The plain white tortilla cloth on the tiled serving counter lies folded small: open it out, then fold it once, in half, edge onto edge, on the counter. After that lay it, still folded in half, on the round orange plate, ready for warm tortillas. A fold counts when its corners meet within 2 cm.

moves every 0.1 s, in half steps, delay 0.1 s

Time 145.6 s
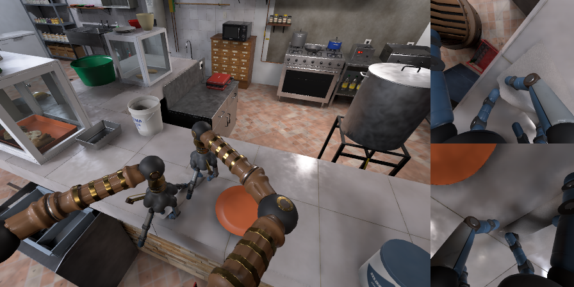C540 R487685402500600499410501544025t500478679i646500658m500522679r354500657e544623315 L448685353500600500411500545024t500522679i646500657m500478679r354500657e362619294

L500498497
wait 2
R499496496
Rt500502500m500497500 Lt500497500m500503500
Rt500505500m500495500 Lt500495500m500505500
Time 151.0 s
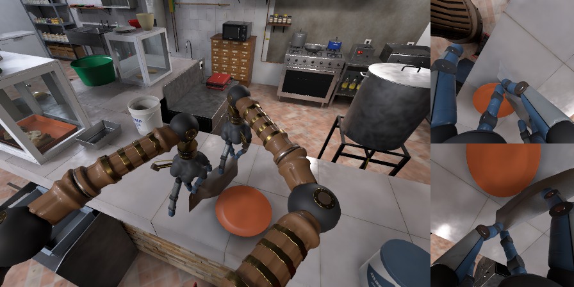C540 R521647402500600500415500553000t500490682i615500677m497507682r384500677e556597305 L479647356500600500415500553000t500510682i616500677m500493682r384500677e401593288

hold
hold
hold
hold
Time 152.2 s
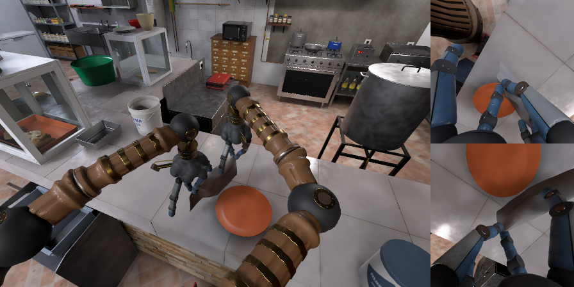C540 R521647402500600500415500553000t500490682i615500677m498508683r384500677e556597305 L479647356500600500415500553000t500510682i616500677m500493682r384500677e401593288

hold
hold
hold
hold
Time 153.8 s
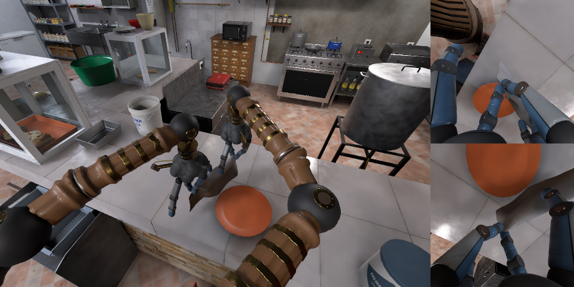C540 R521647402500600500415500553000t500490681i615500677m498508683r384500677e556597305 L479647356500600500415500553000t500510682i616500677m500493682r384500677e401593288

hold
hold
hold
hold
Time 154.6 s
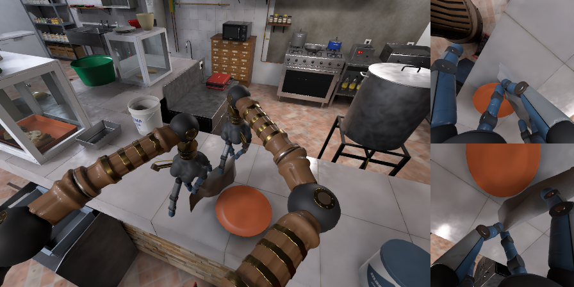C540 R521647402500600500415500553000t500490681i615500677m498508683r384500677e556597305 L479647356500600500415500553000t500510682i616500677m500493682r384500677e401593288

hold
hold
hold
R513504490 L513506487
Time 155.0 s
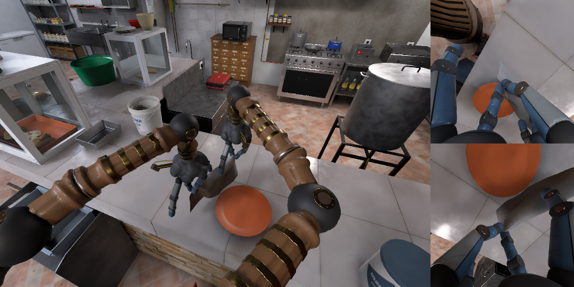C540 R521647402500600500415500553000t500490681i615500677m498508683r384500677e556597305 L479647356500600500415500553000t500510682i616500677m500493682r384500677e401593288

R527514481 L528516480
R541522476 L539522474
R546524473 L542526471
R545526468 L544528467
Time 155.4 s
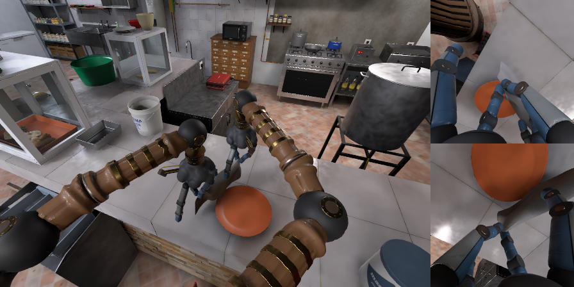C540 R530652398500600500415500553000t500490681i615500677m498508683r384500677e561601300 L487652352500600500415500553000t500510682i616500677m500494682r384500677e407596285

R542528466e522516472 L539528466
R541530464 L538530464
R539528463500500500500 L538532461
R539532463 L539532460
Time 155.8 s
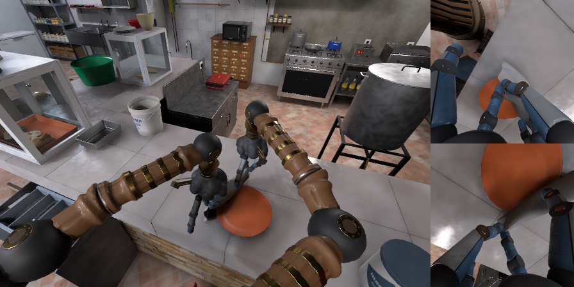C540 R538658392500600500415500553000t500490681i615500677m498508683r384500677e565604293 L496658346500600500415500553000t500510682i616500677m500494682r384500677e412598283

R541534461 L538532459
R538534461e518522464 L538534459
R535534461e517518466 L534536460
R532530464 L531532463
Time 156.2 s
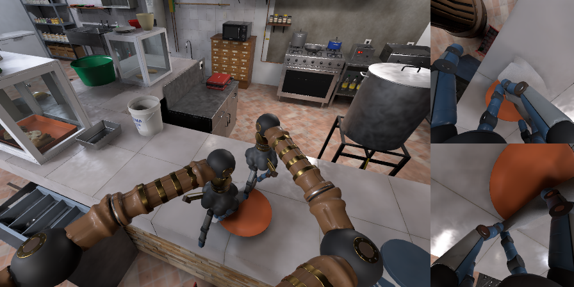C540 R548667383500600500415500553000t500490681i615500677m498508683r384500677e572610281 L506667337499600500415499553000t500510682i616500677m500494682r384500677e418603280

R529528467 L528530466
R525524471 L524526470
R522524474 L520524472
R521522476 L518522473
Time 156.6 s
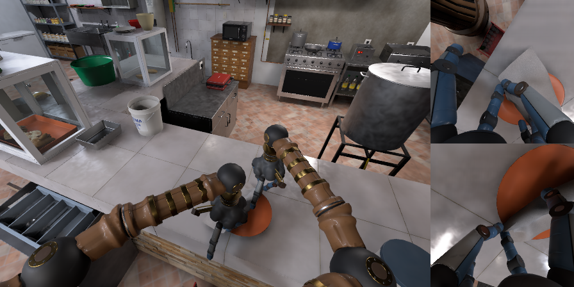C540 R555674377500600500415500553000t500490681i615500677m498508683r384500677e575614275 L512674331500600500415500553000t500510682i616500677m500494682r384500677e422607277

R521520476 L520522474
R521520476 L520520474
R518518479 L518518476
R511510486 L508510486
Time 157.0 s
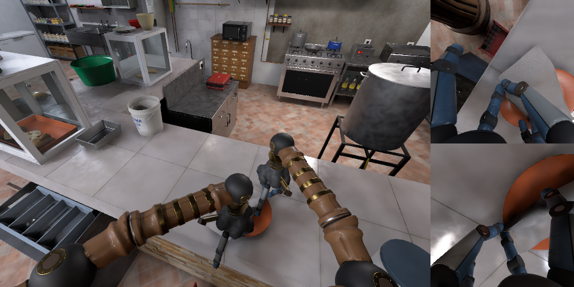C540 R560679372500600500415500553000t500490681i615500677m498508683r384500677e576618269 L517679326500600500415500553000t500510682i616500677m500494682r384500677e425609275

hold
hold
hold
hold
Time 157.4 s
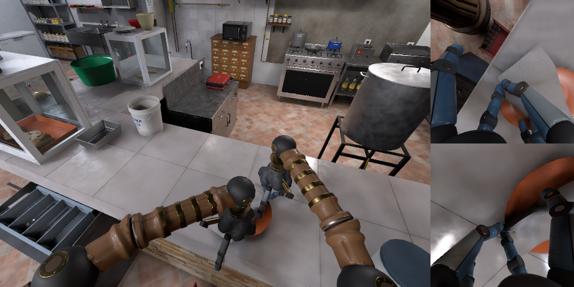C540 R560679372500600500415500553000t500490681i615500677m498508683r384500677e576618269 L517680326500600500415500553000t500509681i616500677m500494682r384500677e426609275

hold
hold
R499496496 L497498494
hold
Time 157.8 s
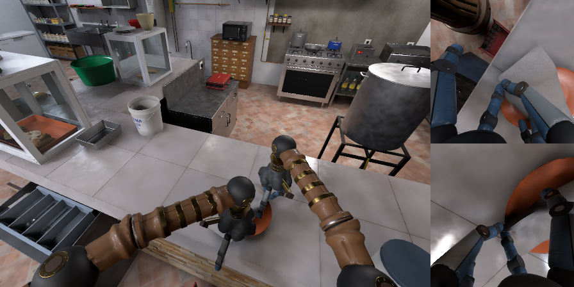C540 R560679372500600500415500553000t500490681i615500677m498508683r384500677e576618269 L518680326500600500415500553000t500510682i616500677m500495682r384500677e426609275

hold
hold
hold
hold
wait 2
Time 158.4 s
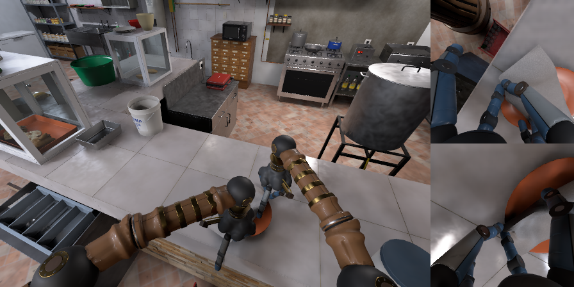C540 R560679372500600500415500553000t500490681i615500677m499508683r384500677e576618269 L518680326500600500415500553000t500510682i616500677m500495681r384500677e426609275

hold
hold
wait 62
Rt500514491i504500499m501478488r496500498 Lt500484490i503500498m500518490r497500499
Rt500501495i513500494m501495495r484500491 Lt500498495i516500491m500502496r485500492
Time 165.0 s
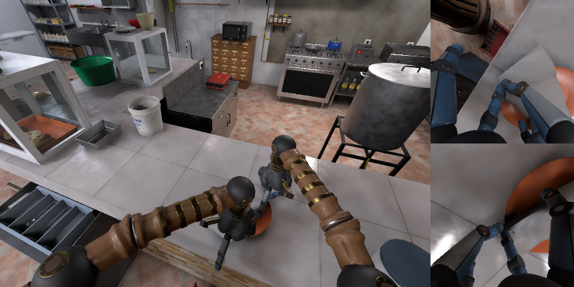C540 R560679372500600500415500553000t500491681i615500677m499508683r384500677e576618269 L518680326500600500415500553000t500510682i616500677m500496681r384500677e426609275

Rt500487499i521500489m501512497r476500485 Lt500511497i521500488m500484499r473500484
Rt500484499i522500486m501517496r479500486 Lt500515499i522500486m500479498
Rt500483500i518500488m501522497r485500490 Lt500516499i517500487m501478497r484500488
Rt500492499i512500490m501514499r492500494 Lt500508499i511500491m500485499
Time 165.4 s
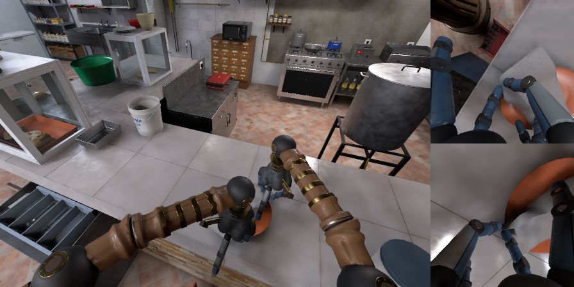C540 R560679372500600500415500553013t500481679i634500667m500514679r364500665e576618269 L518680326500600500415500553012t500519679i635500666m500487679r361500664e426609275

Rt500498500m500505500r494500495 Lt500501499m500494500r495500496
Rt500501500 Lm500499501r495500496
Rr495500496
Rr495500496
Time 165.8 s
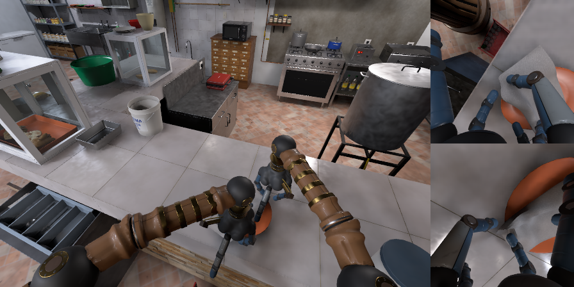C540 R560679372500600500415500553034t500473679i645500658m500527678r358500661e576618269 L518680326500600500415500553034t500526679i646500657m500473678r356500659e426609275

Rr495500496
Rr499500499 Lr498500498
hold
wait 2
R497498497 L493496496
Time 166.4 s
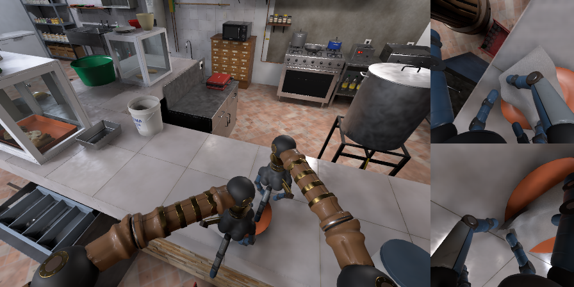C540 R560679372500600500415500553033t500474679i646500657m500526679r354500658e576618269 L518680326500600500415500553033t500526679i646500657m500474679r356500659e426609275

hold
hold
hold
hold
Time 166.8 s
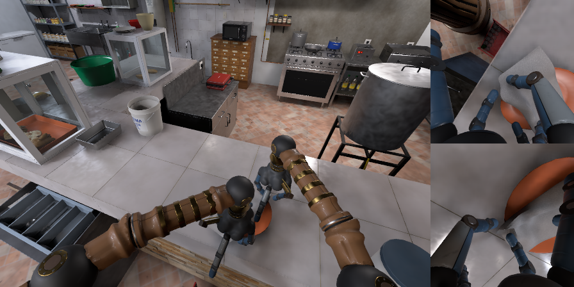C540 R560679372500600500415500553033t500474679i646500657m500526679r354500658e576618269 L517679326500600500415500553033t500526679i646500657m500474679r356500659e425609275

R501478493e501484501 L500480492
R504460490 L500462489
R504446490 L493448490
R500442494 L480442495
